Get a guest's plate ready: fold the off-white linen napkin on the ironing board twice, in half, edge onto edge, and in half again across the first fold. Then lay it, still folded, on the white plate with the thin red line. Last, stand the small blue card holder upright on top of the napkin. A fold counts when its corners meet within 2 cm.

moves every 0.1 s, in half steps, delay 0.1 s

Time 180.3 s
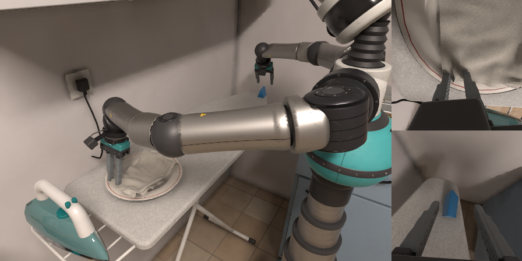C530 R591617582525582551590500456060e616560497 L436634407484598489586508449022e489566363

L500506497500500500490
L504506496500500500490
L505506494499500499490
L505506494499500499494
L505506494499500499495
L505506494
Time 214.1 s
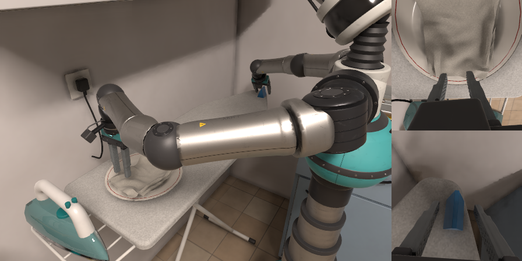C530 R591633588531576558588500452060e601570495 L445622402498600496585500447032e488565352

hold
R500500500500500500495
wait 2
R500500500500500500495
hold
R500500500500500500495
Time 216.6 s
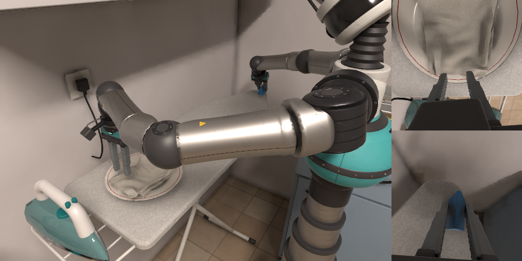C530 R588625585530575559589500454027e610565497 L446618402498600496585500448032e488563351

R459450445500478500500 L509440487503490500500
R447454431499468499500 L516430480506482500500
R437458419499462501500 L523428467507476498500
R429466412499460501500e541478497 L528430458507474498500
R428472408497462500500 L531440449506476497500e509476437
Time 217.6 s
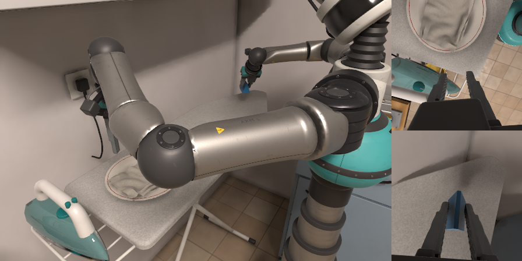C530 R553608540491575565599500513027e626557497 L459589379499600505599502483032e493552323

R423490406500470500500 L519482436506482497500
R426492406500472500500 L516486436504482498500
R426494406500472500500 L512490440504482498500
R425494405500472500500 L507494443504482498500
R425496405497472500500 L503496448504482498500
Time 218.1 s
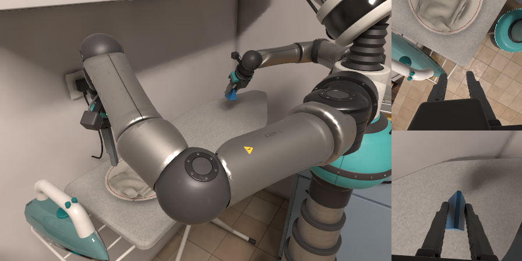C530 R532605514474575561592500539027e613558498 L462585362499600509600501500032e502552308

R425498405497472500500 L501498452504482498500
R425498405500472500500e426498491 L500498459504484498500
R423500403500472500500 L497500465504484498500
R422500405499472501500 L498502473503488500500
R425504405499472501500 L498502482503494500500
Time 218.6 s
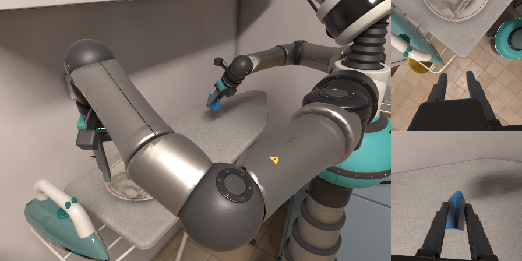C530 R512605488460576552579500562027e593559495 L462585351498599513599500515032e508551301

R425504405500472500500 L498500490
R425504405500472500500e427504467
R423506403499470501500e430498464
R425510405499468501500
R425512405500468500500
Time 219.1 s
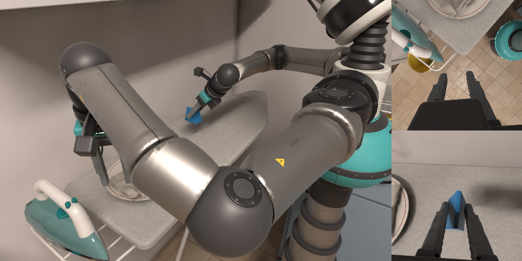C530 R491607462447576539559500581027e572561485 L462585350498599514599500516032e509551300

R423510403499468501500 L500498500
R426516403499466501500
R425520405499462501500
R426526406499462501500e454512446
R428534408499464501500e456510442
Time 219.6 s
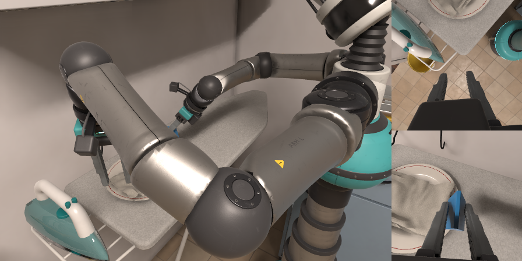C530 R470612437438576520530500595027e557564471 L462585350498599514599500516032e509551300

R432542414500470503500
R442552427
R459554445500496500500
R476550467
R490540488
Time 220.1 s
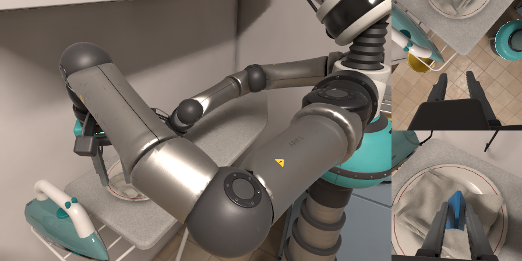C530 R457624419436576511517500599027e548570454 L462585350498599514599500516032e509551300

R497522500
R500506500
hold
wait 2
R500506500
R500510500
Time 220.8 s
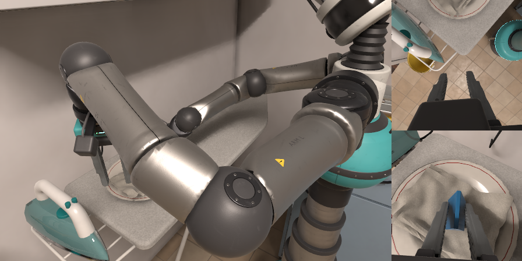C530 R456628419436576511517500598027e548572453 L462585350498599514599500516032e509551300

R500512500
R500510503
R500510500
R500510500
R501512499
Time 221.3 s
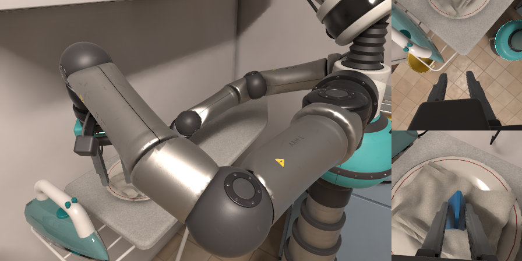C530 R456630419436576511517500598027e548574452 L462585350498599514599500516032e509551300

R500512500
R500500500
hold
hold
hold
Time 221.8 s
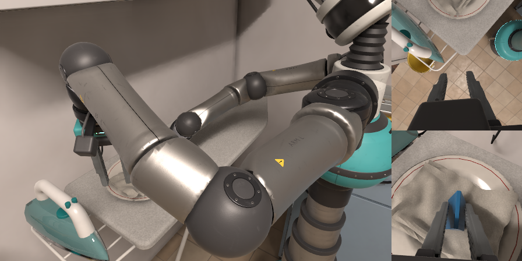C530 R456631419435576511517500598027e548574452 L462585350498599514599500516032e509551300

hold
hold
R500500500500500500525
hold
hold
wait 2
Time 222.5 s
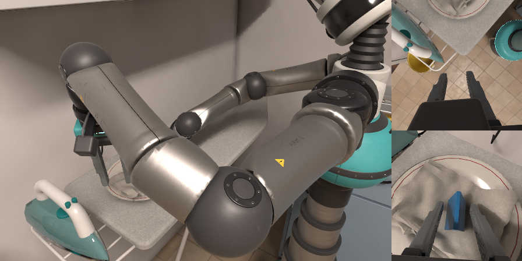C530 R456631419435576511517500598052e548574452 L462585350498599514599500516032e509551300

hold
hold
R507486498
R516470498
R521450498
R525434496
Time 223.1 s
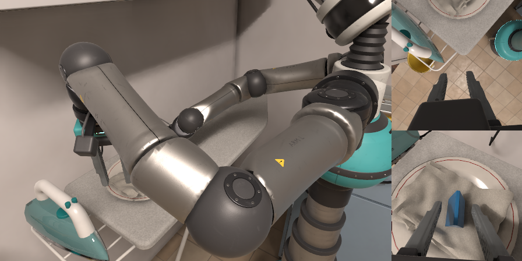C530 R459625418435576511517500599052e549571456 L462585350498599514599500516032e509551300

R525424496
R524424495
R517432497
R513446498
R507470498
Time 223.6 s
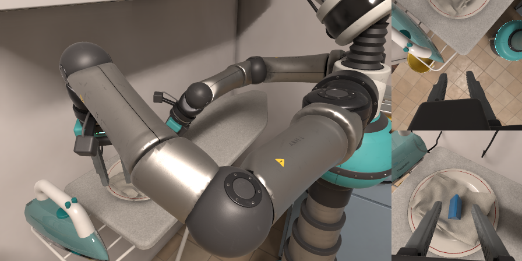C530 R465606417435576511517500598052e550562461 L462585350498599514599500516032e509551300

R503490500
hold
R500500500
hold
R510490512
R525476532
R541466552
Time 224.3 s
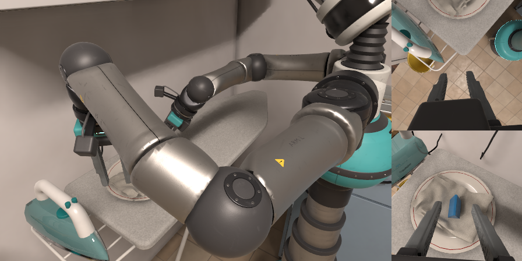C530 R467603419436576511517500598052e552560464 L462585350498599514599500516032e509551300

R553462563
R560466570e557478570
R563468576500500500500e569476573
R565474577
R563480573
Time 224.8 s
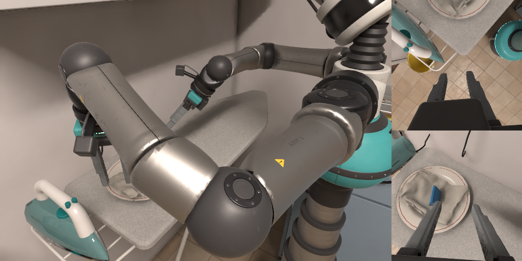C530 R482594437435575511517500599052e568555483 L462585350498599514599500516032e509551300

R553486561
R540490545
R522496526
R507498510
hold
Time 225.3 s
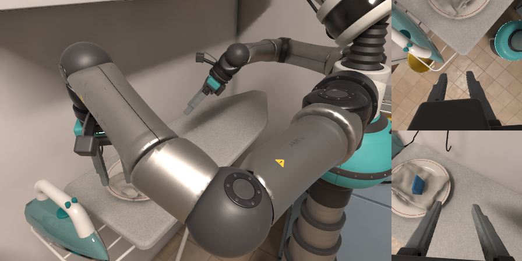C530 R493591450435575511517500599052e580555490 L462585350498599514599500516032e509551300

hold
hold
hold
hold
hold
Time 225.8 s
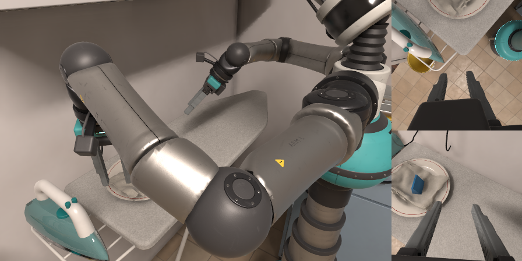C530 R493591449435576511517500598052e580554490 L462585350498599514599500516032e509551300

hold
hold
hold
hold
hold
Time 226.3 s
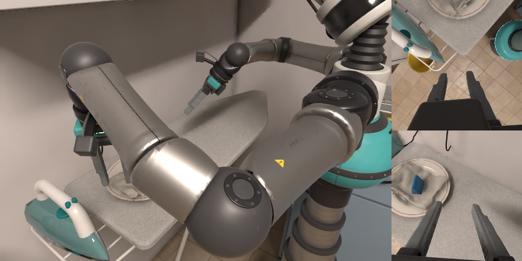C530 R493591450435576511517500598052e580554490 L462585350498599514599500516032e509551300

done
